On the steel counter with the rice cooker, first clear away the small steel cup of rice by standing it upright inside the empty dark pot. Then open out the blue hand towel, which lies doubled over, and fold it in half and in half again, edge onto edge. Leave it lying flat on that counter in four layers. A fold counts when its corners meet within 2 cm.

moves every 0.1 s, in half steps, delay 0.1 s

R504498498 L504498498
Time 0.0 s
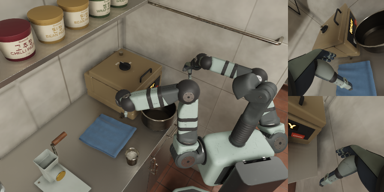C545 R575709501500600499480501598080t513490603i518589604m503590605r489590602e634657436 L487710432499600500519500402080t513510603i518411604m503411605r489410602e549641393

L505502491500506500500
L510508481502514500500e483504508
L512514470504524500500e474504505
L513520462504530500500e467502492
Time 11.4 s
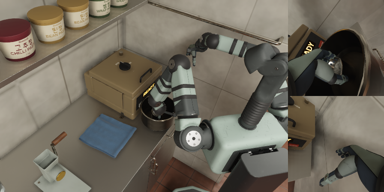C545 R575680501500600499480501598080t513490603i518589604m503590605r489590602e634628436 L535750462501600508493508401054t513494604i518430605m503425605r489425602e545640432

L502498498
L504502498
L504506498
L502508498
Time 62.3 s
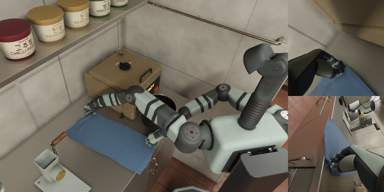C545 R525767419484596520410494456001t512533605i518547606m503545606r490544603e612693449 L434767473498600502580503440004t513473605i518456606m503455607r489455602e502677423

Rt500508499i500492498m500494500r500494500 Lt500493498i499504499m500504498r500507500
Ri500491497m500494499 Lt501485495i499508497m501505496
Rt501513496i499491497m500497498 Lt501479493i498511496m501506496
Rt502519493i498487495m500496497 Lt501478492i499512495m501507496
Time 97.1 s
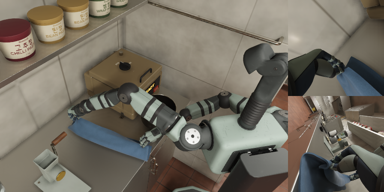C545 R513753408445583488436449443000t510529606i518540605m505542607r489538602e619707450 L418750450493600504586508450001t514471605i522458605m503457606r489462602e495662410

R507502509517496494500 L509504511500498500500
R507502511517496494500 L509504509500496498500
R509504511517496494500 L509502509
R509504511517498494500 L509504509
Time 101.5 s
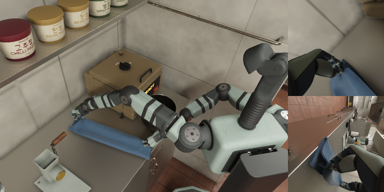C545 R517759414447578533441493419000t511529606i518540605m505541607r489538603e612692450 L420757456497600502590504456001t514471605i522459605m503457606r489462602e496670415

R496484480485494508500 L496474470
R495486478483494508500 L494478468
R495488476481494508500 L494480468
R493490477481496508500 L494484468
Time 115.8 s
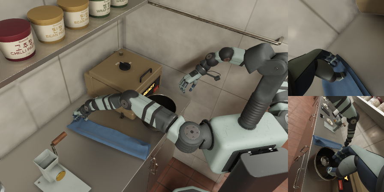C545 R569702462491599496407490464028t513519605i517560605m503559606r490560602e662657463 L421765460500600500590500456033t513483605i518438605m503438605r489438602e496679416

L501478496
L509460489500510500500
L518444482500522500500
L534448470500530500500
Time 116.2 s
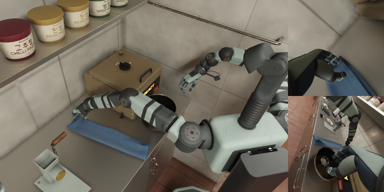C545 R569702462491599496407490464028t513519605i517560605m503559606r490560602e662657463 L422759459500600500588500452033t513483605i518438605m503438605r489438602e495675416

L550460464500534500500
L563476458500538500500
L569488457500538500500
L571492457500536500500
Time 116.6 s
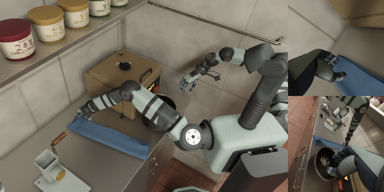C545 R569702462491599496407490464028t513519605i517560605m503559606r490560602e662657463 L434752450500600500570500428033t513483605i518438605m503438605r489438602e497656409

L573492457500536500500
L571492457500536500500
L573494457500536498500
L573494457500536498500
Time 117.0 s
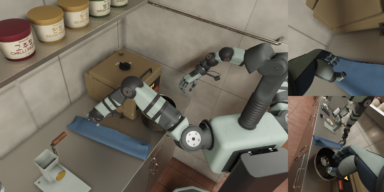C545 R569702462491599496407490464028t513519605i517560605m503559606r490560602e662657463 L447751442499600500551501414033t513483605i518438605m503438605r489438602e498650406

L571494457500536500500
L571494455500536500500
L573494455500538498500
L573494457500538498500
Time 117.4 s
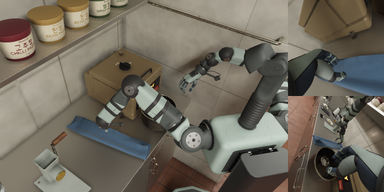C545 R569702462491599496407490464028t513519605i517560605m503559606r490560602e662657463 L462750432499600501527501404033t513483605i518438605m503438605r489438602e499646403

L575498454500536498500
L579506454500536500500
L583514453500536500500
L575524458500530500500
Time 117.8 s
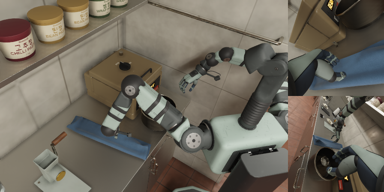C545 R569702462491599496407490464028t513519605i517560605m503559606r490560602e662657463 L478751423500600501500501400033t513483605i518438605m503438605r489438602e499644401

L560534466500524500500
L536544479498514498500
L517546490500506498500
L505530495500502500500
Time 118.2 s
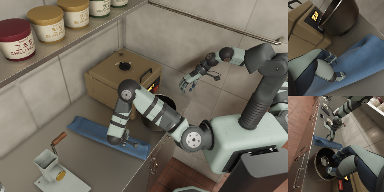C545 R569702462491599496407490464028t513519605i517560605m503559606r490560602e662657463 L489759417500600500485500401033t513483605i518438605m503438605r489438602e495649400

hold
hold
hold
L502500500
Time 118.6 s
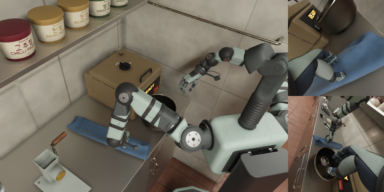C545 R569702462491599496407490464028t513519605i517560605m503559606r490560602e662657463 L489762416500600500485500401033t513483605i518438605m503438605r489438602e493652400

L502506500
L502510498
L502508498
L502508498
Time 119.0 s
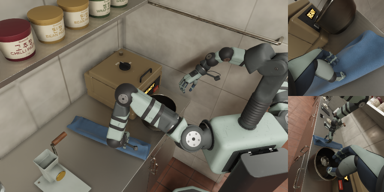C545 R569702462491599496407490464028t513519605i517560605m503559606r490560602e662657463 L489764417500600500485500401033t513483605i518438605m503438605r489438602e493654399

L502508498
L502508498
L502508500
L502508500
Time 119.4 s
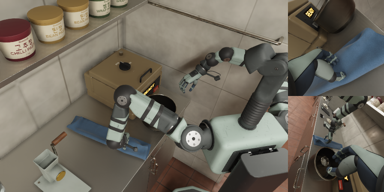C545 R569702462491599496407490464028t513519605i517560605m503559606r490560602e662657463 L489766416500600500485500401033t513483605i518438605m503438605r489438602e492655399

L502508498
L502508498
L502496498
hold
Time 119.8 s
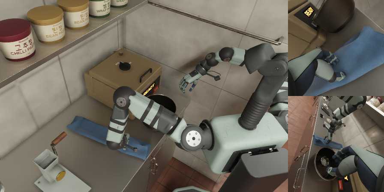C545 R569702462491599496407490464028t513519605i517560605m503559606r490560602e662657463 L489766417500600500485500401033t512483605i518438605m503438605r489438602e491656399

hold
hold
hold
hold
L509498495i500501500
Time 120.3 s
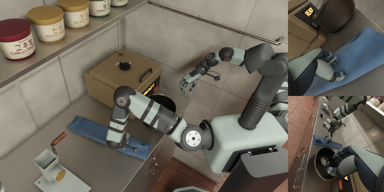C545 R569702462491599496407490464028t513519605i517560605m503559606r490560602e662657463 L489766417500600500485500401033t512483605i518438605m503438605r489438602e491656399

L525500489
L538502485
L544502482m500499501
L546500482
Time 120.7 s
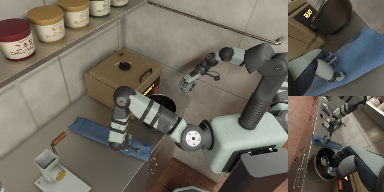C545 R569702462491599496407490464028t513519605i517560605m503559606r490560602e662657463 L493767415500600500485500401032t512483604i518438605m503438605r489438602e491656399

L546500482
L544502482
L540502483
L534500484t501501500
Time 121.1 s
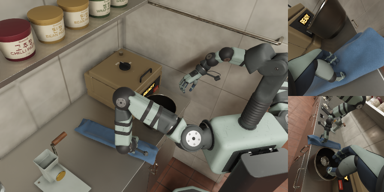C545 R569702462491599496407490464028t513519605i517560605m503559606r490560602e662657463 L502767411500600500485500401032t512483604i518438605m503438606r489438602e490657398

L521500489i499500501
hold
hold
Lt501500500
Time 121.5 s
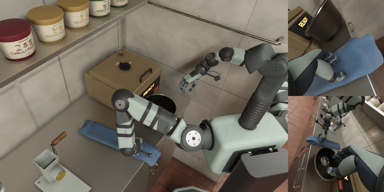C545 R569702462491599496407490464028t513519605i517560605m503559606r490560602e662657463 L506767410500600501485501401033t512484604i517438606m503438606r489438602e489658397

hold
Li501499499m500500499
hold
hold
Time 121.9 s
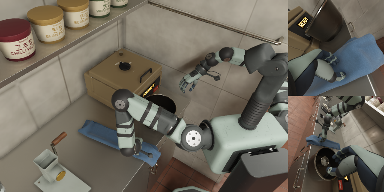C545 R569702462491599496407490464028t513519605i517560605m503559606r490560602e662657463 L506767410500600501485501401033t513484604i517438606m503438605r489438602e489658397

hold
L515502494
L534502486m499500501
L544500482
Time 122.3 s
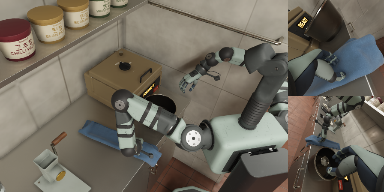C545 R569702462491599496407490464028t513519605i517560605m503559606r490560602e662657463 L508767409500600501485501401033t513483604i518438605m503438605r489438602e489659396

L544500480m500500501
L533502486
hold
hold
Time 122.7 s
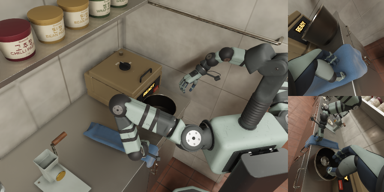C545 R569702462491599496407490464028t513519605i517560605m503559606r490560602e662657463 L515767406500600501485501401033t513483604i518438605m503438605r489438602e487662393

hold
Lm500499500
hold
hold
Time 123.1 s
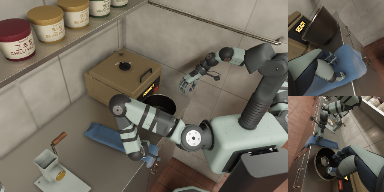C545 R569702462491599496407490464028t513519605i517560605m503559606r490560602e662657463 L516767406500600501485501401033t513483604i518438605m503438605r489438602e487662393

Li500501501
hold
hold
hold
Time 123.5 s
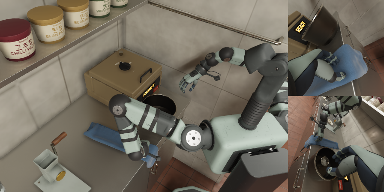C545 R569702462491599496407490464028t513519605i517560605m503559606r490560602e662657463 L516767406500600501485501401033t513483604i518438606m503438605r489438602e487662393

Lt500500501
Lm501499501
hold
hold
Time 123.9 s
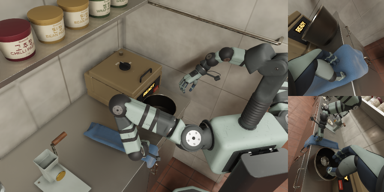C545 R569702462491599496407490464028t513519605i517560605m503559606r490560602e662657463 L516767406500600501485501401032t513483605i518438606m504438605r489438602e487662393

Li500500499m500499500
L502502498
Lt501500499
L502500498i500499500
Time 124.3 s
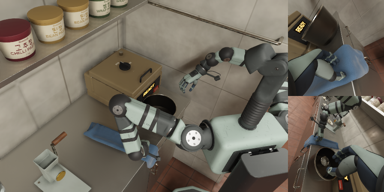C545 R569702462491599496407490464028t513519605i517560605m503559606r490560602e662657463 L516767406500600501485501401032t513483605i518438605m504438605r489438602e487662393

L500494498498502500500
L494488501498506500500t500501500
L485482506500510500500
L473478511500510500500m500501500
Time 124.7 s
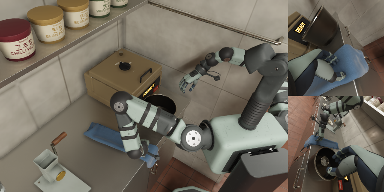C545 R569702462491599496407490464028t513519605i517560605m503559606r490560602e662657463 L514765406500600499482499402033t513483604i518438605m504437605r489438602e488660395

L460474515500506500500
L448472521500500500500
L448478521500488500500t500499500
L454486520500478500500
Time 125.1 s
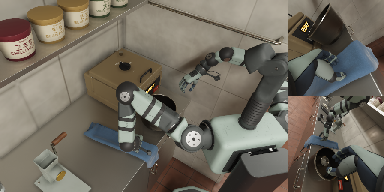C545 R569702462491599496407490464028t513519605i517560605m503559606r490560602e662657463 L505760410500600499480499402033t513484604i518438605m504438605r489438602e494652400

L452488522502470502500
L449486527502464502500
L445486527500462500500
L445486527500462500500
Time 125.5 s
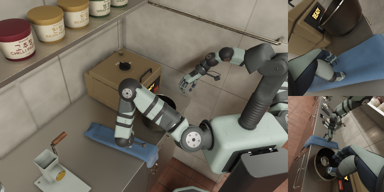C545 R569702462491599496407490464028t513519605i517560605m503559606r490560602e662657463 L492757416501600500506500400033t513483604i518438605m504438605r489438602e497648402

L445486529500462502500
L445488527500462502500
L447490525500464500500
L447492525500464500500
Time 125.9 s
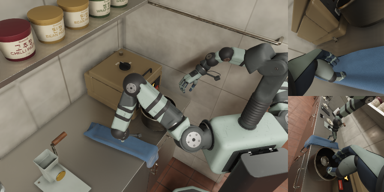C545 R569702462491599496407490464028t513519605i517560605m503559606r490560602e662657463 L482755422500600500530500405033t513483604i518438605m504438605r489438602e500645405

L445492527500462502500
L447494527500462502500
L447494525500462500500
L445494525500464500500
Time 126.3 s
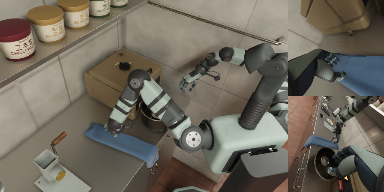C545 R569702462491599496407490464028t513519605i517560605m503559606r490560602e662657463 L469754428500600500555500417033t513483604i518438605m504438605r489438602e504644410

L445494527500464502500
L447494527500462502500
L447494525500462500500
L445496525500462500500
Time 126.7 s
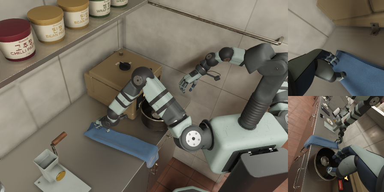C545 R569702462491599496407490464028t513519605i517560605m503559606r490560602e662657463 L457753434500600500576500435033t513483604i518438605m504438605r489438602e508645416

L443502525500464502500
L445510525500468502500
L452522520500476500500
L461528513500484500500
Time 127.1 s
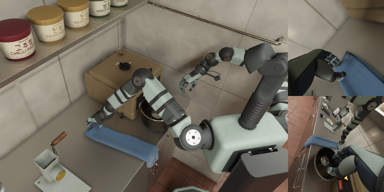C545 R569702462491599496407490464028t513519605i517560605m503559606r490560602e662657463 L444756441501600500590499457033t513483604i518438605m504438605r489438602e507652420

L478518505
hold
hold
hold
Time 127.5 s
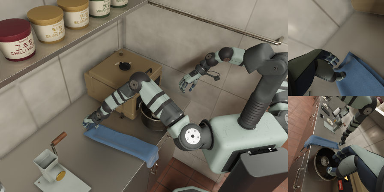C545 R569702462491599496407490464028t513519605i517560605m503559606r490560602e662657463 L440759442501600500592499460033t513483604i518438605m504438605r489438602e506656420

hold
hold
L502500500
L502500500
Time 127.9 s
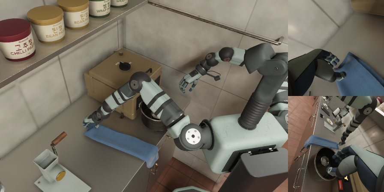C545 R569702462491599496407490464028t513519605i517560605m503559606r490560602e662657463 L441758442500600500592499460033t513483604i518438605m504438605r489438602e506656420

L502498500
hold
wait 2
L504502498
L505506495
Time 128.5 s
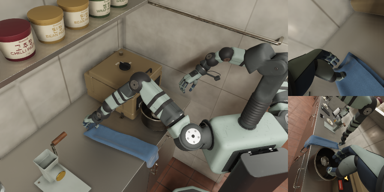C545 R569702462491599496407490464028t513519605i517560605m503559606r490560602e662657463 L441759442500600500592499460033t513483604i518438605m504438605r489438602e506656421

L505508495
L503508496
L504508498
L502508498
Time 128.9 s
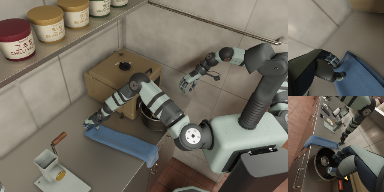C545 R569702462491599496407490464028t513519605i517560605m503559606r490560602e662657463 L441761441501600500592499460033t513483604i518438605m504438605r489438602e505657421

L502508498
L502508498
L502508500
L504508500
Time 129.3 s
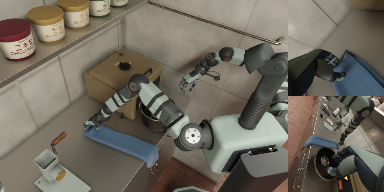C545 R569702462491599496407490464028t513519605i517560605m503559606r490560602e662657463 L441763442501600500592499460033t513483604i518438605m504438605r489438602e505659421

L504508498
L502508498
L502508498
L502508498
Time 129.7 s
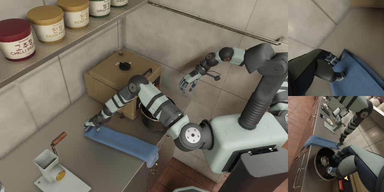C545 R569702462491599496407490464028t513519605i517560605m503559606r490560602e662657463 L441766442501600500592499460033t513483604i518438605m504438605r489438602e504661421

L502508498
L502508498
L504508498
L502496498t499500500
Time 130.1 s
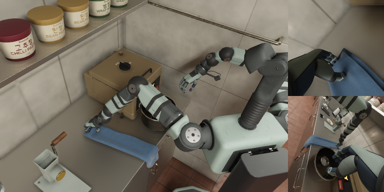C545 R569702462491599496407490464028t513519605i517560605m503559606r490560602e662657463 L441767442500600500592500460032t513483604i518438605m504438605r489438602e504663422

L502496498i500501500
hold
hold
hold
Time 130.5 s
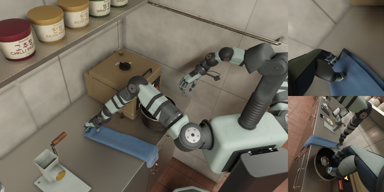C545 R569702462491599496407490464028t513519605i517560605m503559606r490560602e662657463 L441767442501600500592499460032t513483604i518438605m504438605r489438602e504662422

hold
hold
L502502498
Lt500497500i500503500m500504500r500503500
Lt500495500i500504500m500505500r500505500
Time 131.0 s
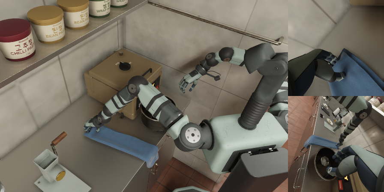C545 R569702462491599496407490464028t513519605i517560605m503559606r490560602e662657463 L441767442501600500592499460032t513483604i518438605m504438605r489438602e504662422

Li500505500m500505500
L502502498t500495500i500505500m500505500r500505500
Lt500495500i500504500m500505500r500505500
L502502500t500495500i500505500m500505500r500505500
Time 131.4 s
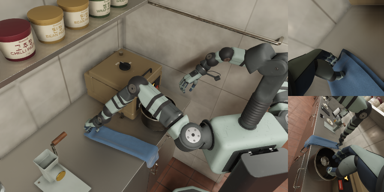C545 R569702462491599496407490464028t513519605i517560605m503559606r490560602e662657463 L441767441501600500592499460024t513480605i518443605m504444605r489443602e504662422

Lt500495500i500505500m500505500r500505500
Lt500495500i500505500m500505500r500505500
Lt500494500i500505500m500505500r500505500
Lt500494500i500505500m500505500r500505500
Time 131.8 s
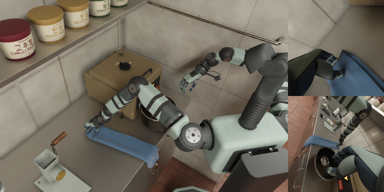C545 R569702462491599496407490464028t513519605i517560605m503559606r490560602e662657463 L441767442501600500592499460014t512476605i518449605m504450605r489449602e504662422

Lt501493500i500505500m500506500r500505500
Li500506500m500506500r500505500
Lt501497499i500506499m500506499r500506500
L502502498i500507499m500507499r500506500
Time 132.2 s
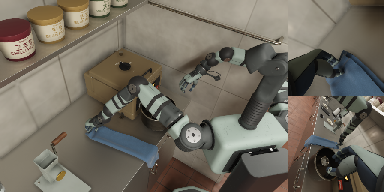C545 R569702462491599496407490464028t513519605i517560605m503559606r490560602e662657463 L441767442501600500592499460007t512474606i518453606m504455606r489455602e504662422

Li500507498r500506500
hold
Lt501488497i499504498m500503497
Lt502481495i499507497m500505497
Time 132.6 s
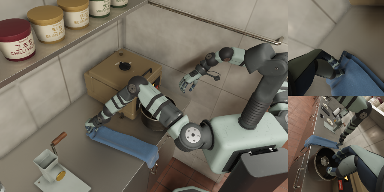C545 R569702462491599496407490464028t513519605i517560605m503559606r490560602e662657463 L441767442500600500592499460005t512476605i518458605m503459607r489461603e504662422

Lt502476492i498510496m500506496
hold
Lm501507496
Li500511495
